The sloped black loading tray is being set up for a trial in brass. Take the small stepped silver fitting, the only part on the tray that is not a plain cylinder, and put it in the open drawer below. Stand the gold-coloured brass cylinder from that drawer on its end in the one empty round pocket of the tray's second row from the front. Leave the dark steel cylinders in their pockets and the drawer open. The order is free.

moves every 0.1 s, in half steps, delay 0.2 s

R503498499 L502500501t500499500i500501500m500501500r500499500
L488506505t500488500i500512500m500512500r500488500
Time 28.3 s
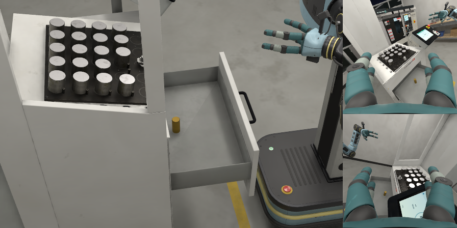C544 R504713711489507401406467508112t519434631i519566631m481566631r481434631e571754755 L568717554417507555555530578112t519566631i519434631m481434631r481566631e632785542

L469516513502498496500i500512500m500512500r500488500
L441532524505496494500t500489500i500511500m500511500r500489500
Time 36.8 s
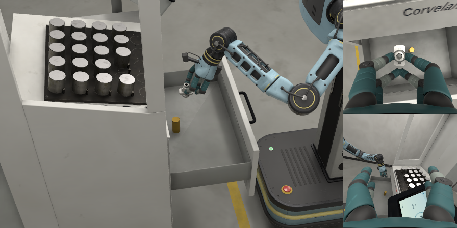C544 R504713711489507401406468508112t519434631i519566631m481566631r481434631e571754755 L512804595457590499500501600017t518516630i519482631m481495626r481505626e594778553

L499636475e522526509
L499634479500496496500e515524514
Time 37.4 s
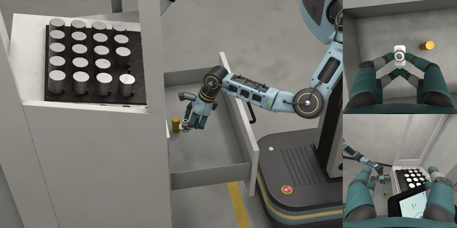C544 R504713711489507401406468508112t519434631i519566631m481566631r481434631e571754755 L511839588463593498497500600017t518516630i519482631m481495626r481505626e600785556

L504572497
L503552499
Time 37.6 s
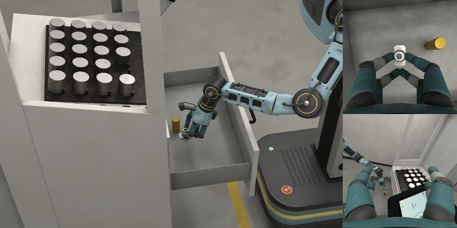C544 R504713711489507401406468508112t519434631i519566631m481566631r481434631e571754755 L511849588463593498497500600017t518516630i519482631m481495626r481505626e601787558

L502530501
hold
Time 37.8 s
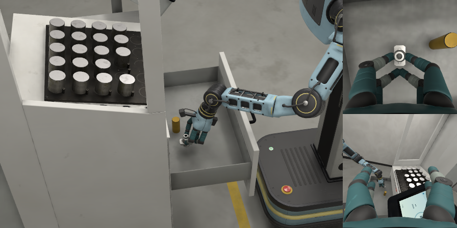C544 R504713711489507401406468508112t519434631i519566631m481566631r481434631e571754755 L511855587463593498497501600017t518516630i519482631m481495626r481505626e601788560

hold
hold
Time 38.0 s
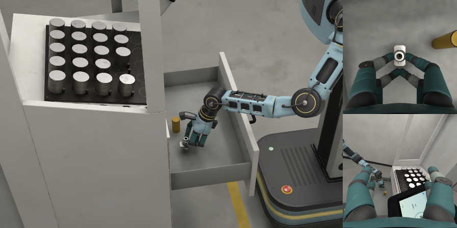C544 R504713711489507401406468508112t519434631i519566631m481566631r481434631e571754755 L511858587463593498497501600017t518516630i519482631m481495626r481505626e601789561

hold
hold
L500498500t500473486i500543469
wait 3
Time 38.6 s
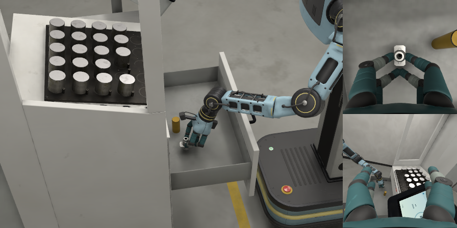C544 R504713711489507401406468508112t519434631i519566631m481566631r481434631e571754755 L511858587463593498497501600017t518516630i519482631m481495626r481505626e601789561

hold
L503502499
L503508499
L503512499
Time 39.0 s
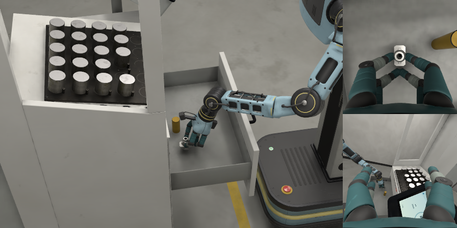C544 R504713711489507401406468508112t519434631i519566631m481566631r481434631e571754755 L510858588463593498497501600017t518516630i519483631m481495626r481505626e601789562

L503512499
L503512499
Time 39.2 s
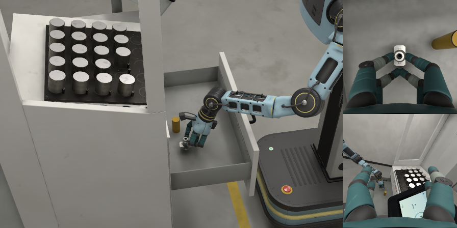C544 R504713711489507401406468508112t519434631i519566631m481566631r481434631e571754755 L510859588463593498497501600017t518516630i519483631m481495626r481505626e601789562

L503512499
L503498499
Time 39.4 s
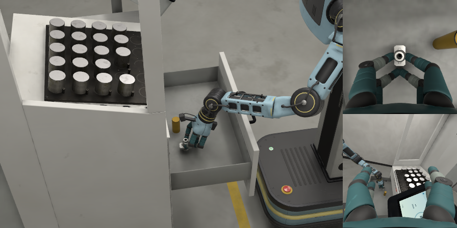C544 R504713711489507401406468508112t519434631i519566631m481566631r481434631e571754755 L510860588463593498497501600017t518516630i519483631m481495626r481505626e601789562

hold
hold
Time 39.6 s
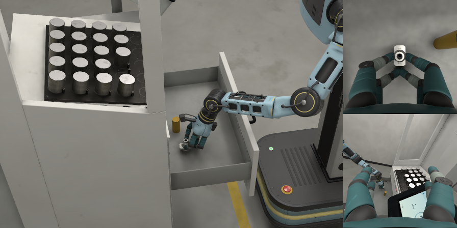C544 R504713711489507401406468508112t519434631i519566631m481566631r481434631e571754755 L510860588462593498497501600017t518516630i519483631m481495626r481505626e601790563

hold
hold
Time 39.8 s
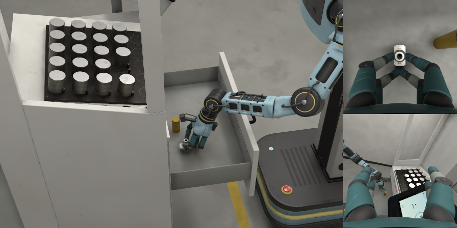C544 R504713711489507401406468508112t519434631i519566631m481566631r481434631e571754755 L511860588462593498497501600017t518516630i519483631m481495626r481505626e601790563

hold
Lt500474487i499542471m500527480r500473480
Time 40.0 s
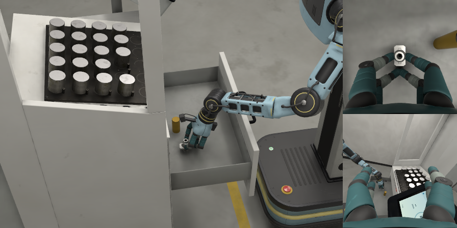C544 R504713711489507401406468508112t519434631i519566631m481566631r481434631e571754755 L511860588462593498497501600017t518516630i519483631m481495626r481505626e601790563

Lt500487495i500523489m500514492r500486492
Lt500501500i500499500m500499500r500501500
Lt500502500i500498500m500498500r500502500
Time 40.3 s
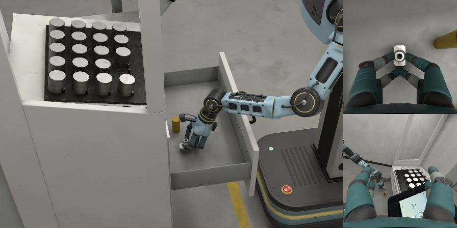C544 R504713711489507401406468508112t519434631i519566631m481566631r481434631e571754755 L511860588462593498497501600017t518516630i519483631m481495626r481505626e601790563

L501498498t500504500i500496500m500496500r500504500
L501498498t500511500i500489500m500484502r500516502
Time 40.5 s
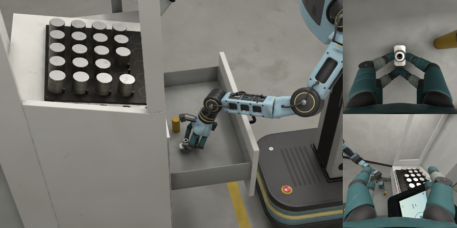C544 R504713711489507401406468508112t519434631i519566631m481566631r481434631e571754755 L511860588462593498497501600019t518517630i519482631m481494627r481506627e601790563

Lt500521500i500481500m500476504r500525504
Lt500514500i500486500m500477503r500523503
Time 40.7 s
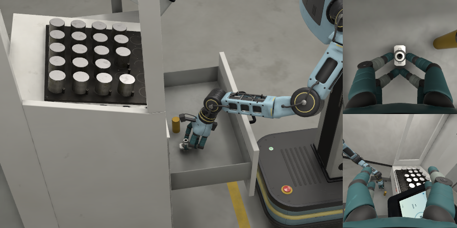C544 R504713711489507401406468508112t519434631i519566631m481566631r481434631e571754755 L511860588462593498497501600023t518520630i519480631m481492627r481508627e601790563

Lt500507500i500492500m500484502r500516502
Lt500500501m500491501
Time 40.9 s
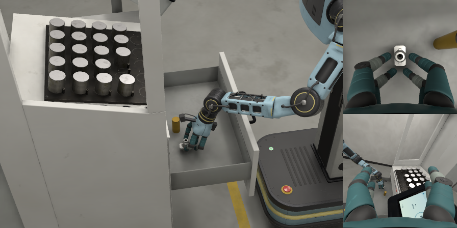C544 R504713711489507401406468508112t519434631i519566631m481566631r481434631e571754755 L510860588462593498497501600041t518529630i519472631m481481629r481519629e601789563

Lr500505501
L503498499
